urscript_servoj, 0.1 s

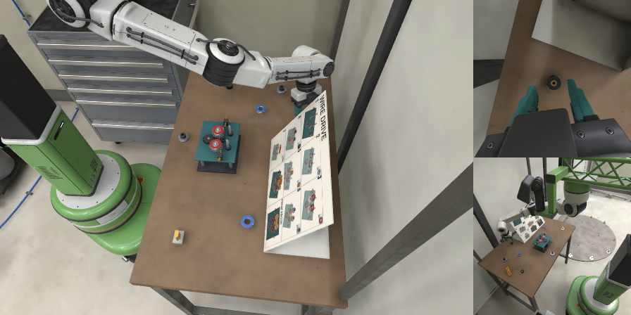R joints 17 68 -98 46 -116 72 -80, 932 70 60, 11 -23 -97, -89 -47 0, 50. Torso joints 607. Base. Camera 780 -702 935, -9 55 -83, 100 7 -6
servoj([0.2949, 1.1918, -1.7115, 0.8078, -2.0302, 1.2514, -1.3911])
rq_move(119)
set_torso([0.607])
set_base([0.000, 0.000, 0.0000])

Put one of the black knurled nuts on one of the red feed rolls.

servoj([0.2879, 1.1862, -1.7145, 0.7921, -2.0365, 1.2455, -1.3848])
set_base([0.000, 0.000, -0.0005])
